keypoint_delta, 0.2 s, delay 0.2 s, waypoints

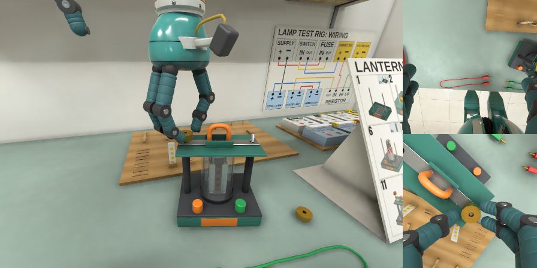R -25 95 240, 0 100 0, -69 0 -72, 26, tips 0 -23 145, 12 20 146, -12 21 146. L -221 -45 211, 0 100 0, 96 0 27, 126, tips 0 75 145, 12 -74 147, -12 -74 147. Base. Head -16 24. Camera 1078, 0 41 91, 100 0 0

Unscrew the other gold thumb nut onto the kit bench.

R500502498518500458482500542t500500500i500501500m500501500 L500500501 E500500
